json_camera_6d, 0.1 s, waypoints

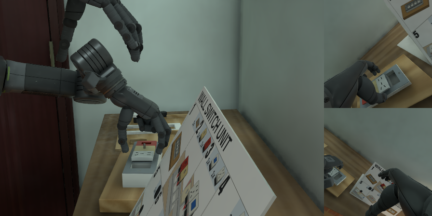R -102 -87 681, 2 97 26, 100 -4 4, 96, tips 15 -12 123, 21 106 124, 4 106 125, -13 107 122, -28 104 102. L -43 87 946, 3 96 26, -100 1 8, 61, tips 15 -9 125, 24 -84 125, 6 -85 126, -10 -40 66, -21 -39 59. Base. Camera 422, -3 -97 -26
{"right": {"position": [-0.102, -0.087, 0.681], "rotation": [-0.047, -0.257, 0.965, 0.999, -0.035, 0.039], "gripper": 0.096, "thumb": [0.015, -0.012, 0.123], "index": [0.021, 0.106, 0.124], "middle": [0.004, 0.106, 0.125], "ring": [-0.013, 0.107, 0.122], "little": [-0.028, 0.104, 0.102]}, "left": {"position": [-0.043, 0.087, 0.946], "rotation": [-0.075, 0.264, -0.961, -0.997, 0.006, 0.080], "gripper": 0.061, "thumb": [0.015, -0.009, 0.125], "index": [0.024, -0.084, 0.125], "middle": [0.006, -0.085, 0.126], "ring": [-0.010, -0.040, 0.066], "little": [-0.021, -0.039, 0.059]}, "base": [0.000, 0.000, 0.000]}

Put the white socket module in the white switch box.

{"right": {"position": [-0.102, -0.088, 0.681], "rotation": [-0.046, -0.257, 0.965, 0.999, -0.036, 0.038], "gripper": 0.096, "thumb": [0.015, -0.012, 0.123], "index": [0.021, 0.106, 0.124], "middle": [0.004, 0.106, 0.125], "ring": [-0.013, 0.107, 0.122], "little": [-0.028, 0.104, 0.102]}, "left": {"position": [-0.064, 0.084, 0.947], "rotation": [-0.076, 0.264, -0.961, -0.997, 0.005, 0.080], "gripper": 0.061, "thumb": [0.015, -0.009, 0.125], "index": [0.024, -0.085, 0.125], "middle": [0.006, -0.086, 0.125], "ring": [-0.010, -0.040, 0.066], "little": [-0.021, -0.039, 0.059]}, "base": [0.000, 0.000, 0.000]}
